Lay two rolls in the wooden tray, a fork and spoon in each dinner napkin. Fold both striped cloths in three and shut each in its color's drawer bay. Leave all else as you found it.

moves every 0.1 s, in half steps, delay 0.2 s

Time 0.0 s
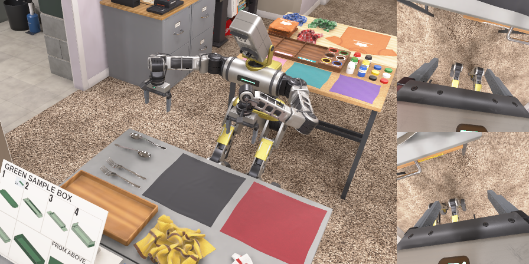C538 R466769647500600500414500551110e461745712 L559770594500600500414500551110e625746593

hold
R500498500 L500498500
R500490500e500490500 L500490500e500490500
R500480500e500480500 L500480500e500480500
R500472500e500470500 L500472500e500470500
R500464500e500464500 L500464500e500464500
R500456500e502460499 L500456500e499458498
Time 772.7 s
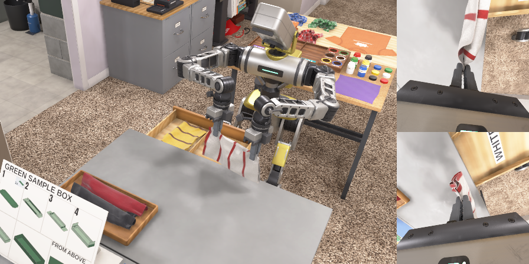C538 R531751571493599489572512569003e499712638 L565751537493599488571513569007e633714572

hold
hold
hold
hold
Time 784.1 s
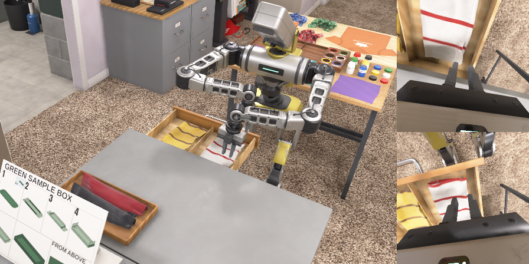C538 R568787632498600505587504452024e501727649 L548788590490600498587508451024e626733585

B454500500
B465500500
B481500500
R499500498
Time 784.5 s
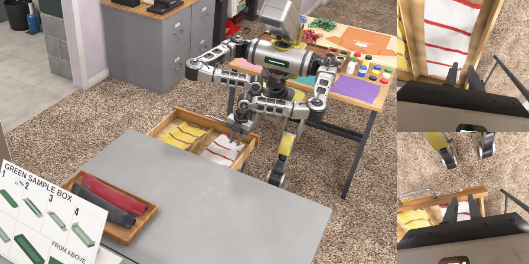C538 R578787651498600504587504452024e510727667 L558787609490599498587508451024e635733603

hold
hold
hold
hold
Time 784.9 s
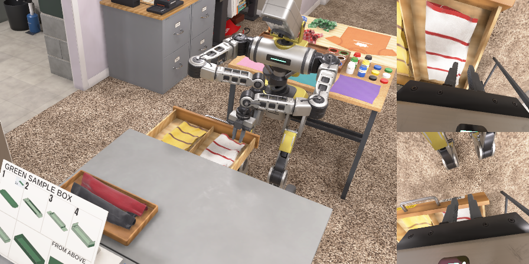C538 R579787653498600505588504452024e510726668 L559788611490600498587508451024e636733604

hold
R494500506502500499500 L512492492499496498504
R489502512502500496500 L528482484499490496512
R483504521503500493500 L545472474499482496500
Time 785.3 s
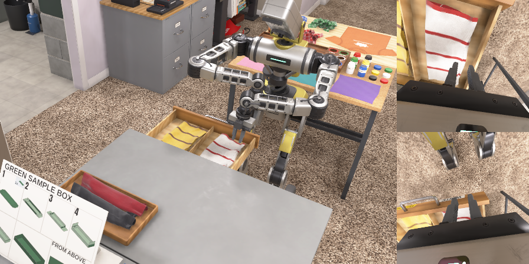C538 R578786654498600505587504452024e510727669 L560787611491600497588507452027e636733604

R476506526506500491500 L556466469499478496509
R473510528506500491500 L563464468501474494500
R470512530507500493500 L563466468501472494510
R468514531508500494500 L565466471499470496500
